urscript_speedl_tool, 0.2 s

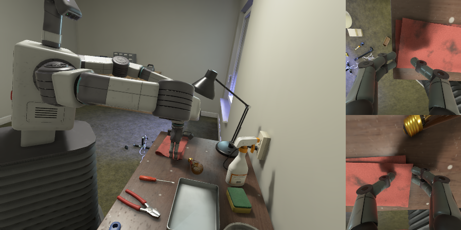R 57 515 813, 1 100 0, -22 0 -98, 34, tips 0 -26 145, 12 25 147, -12 25 146. L 69 470 1064, 7 100 -2, -22 0 -98, 30, tips 0 24 145, 12 -23 147, -12 -23 147. Camera 1297, 3 35 94, 100 -9 0

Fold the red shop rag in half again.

speedl(in_tool([0.000, -0.013, -0.002, -0.03, -0.02, 0.00]), a=5) # right
rq_move(202) # right
set_thumb([0.000, 0.014, 0.000]) # right
set_index([0.000, -0.014, 0.000]) # right
set_middle([0.000, -0.008, 0.000]) # right
speedl(in_tool([0.000, 0.000, 0.000, 0.00, 0.00, 0.00]), a=5) # left
rq_move(194) # left
set_thumb([0.000, 0.000, 0.000]) # left
set_index([0.000, 0.000, 0.000]) # left
set_middle([0.000, 0.000, 0.000]) # left
